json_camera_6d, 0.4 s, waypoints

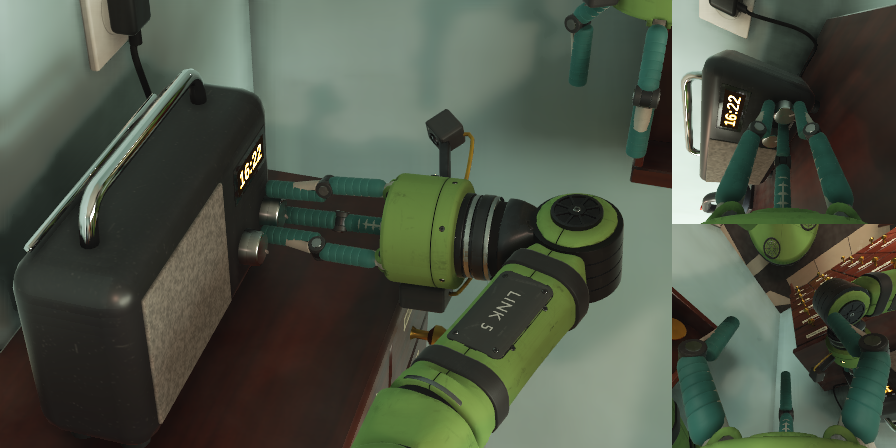R 224 -82 822, 0 80 60, -28 58 -77, 102. L -41 -8 883, -94 -11 33, 32 7 95, 27. Camera 1696, 0 -80 -60
{"right": {"position": [0.224, -0.082, 0.822], "rotation": [0.959, 0.168, -0.229, -0.284, 0.578, -0.765], "gripper": 0.102}, "left": {"position": [-0.041, -0.008, 0.883], "rotation": [0.129, -0.991, 0.030, 0.319, 0.070, 0.945], "gripper": 0.027}}

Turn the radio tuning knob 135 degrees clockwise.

{"right": {"position": [0.224, -0.081, 0.822], "rotation": [0.959, 0.168, -0.229, -0.284, 0.578, -0.765], "gripper": 0.102}, "left": {"position": [-0.042, -0.008, 0.883], "rotation": [0.130, -0.991, 0.032, 0.319, 0.072, 0.945], "gripper": 0.039}}
